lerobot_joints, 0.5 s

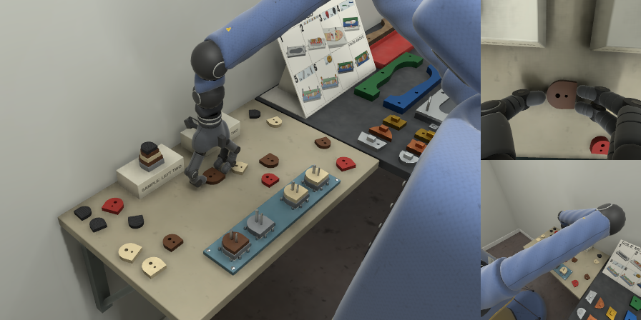R joints 107 23 -120 107 -65 8 -101, 718 -64 12, 0 -1 -100, 5 -100 1, 49, tips 0 -37 160, 15 35 161, -15 35 161. Torso joints 630. Base. Camera -119 675 967, 55 -55 -63, -71 -71 1
{"j1.pos": 107.0, "j2.pos": 23.0, "j3.pos": -119.6, "j4.pos": 107.1, "j5.pos": -64.6, "j6.pos": 8.1, "j7.pos": -100.8, "grip.pos": 32, "thumb_x.pos": 0.0, "thumb_y.pos": -36.8, "thumb_z.pos": 160.2, "index_x.pos": 15.2, "index_y.pos": 35.0, "index_z.pos": 161.2, "middle_x.pos": -15.2, "middle_y.pos": 35.2, "middle_z.pos": 161.4, "t1.pos": 629.9, "forward.pos": 0.0, "left.pos": 0.0, "turn_left.pos": 0.0}

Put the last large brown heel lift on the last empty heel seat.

{"j1.pos": 107.0, "j2.pos": 23.0, "j3.pos": -119.7, "j4.pos": 107.1, "j5.pos": -64.6, "j6.pos": 7.9, "j7.pos": -100.8, "grip.pos": 26, "thumb_x.pos": 0.0, "thumb_y.pos": -31.8, "thumb_z.pos": 159.2, "index_x.pos": 15.2, "index_y.pos": 30.0, "index_z.pos": 160.2, "middle_x.pos": -15.2, "middle_y.pos": 30.2, "middle_z.pos": 160.4, "t1.pos": 630.0, "forward.pos": 0.0, "left.pos": 0.0, "turn_left.pos": 0.0}
